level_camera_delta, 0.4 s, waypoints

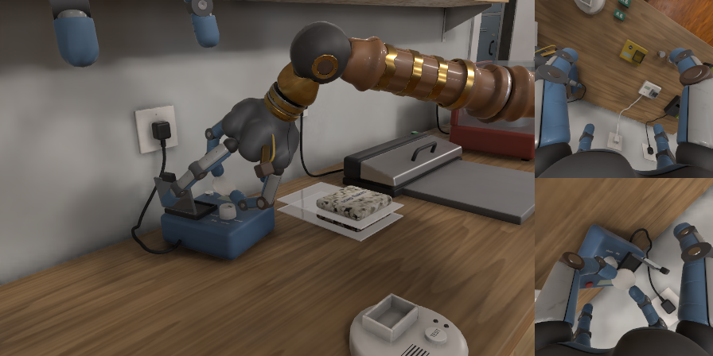R -85 240 676, -55 77 32, -55 -62 55, 37, tips 0 -29 163, 116 0 177, 0 27 163, -115 0 177. L -156 -7 355, 1 100 3, 41 2 -91, 195, tips 0 110 179, 110 0 179, 0 -110 179, -110 0 179. Camera 361, -1 32 95, 100 4 0

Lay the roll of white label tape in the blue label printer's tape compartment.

R450503529493504472485t500507496i500500500m500490494r500500500 L499500500
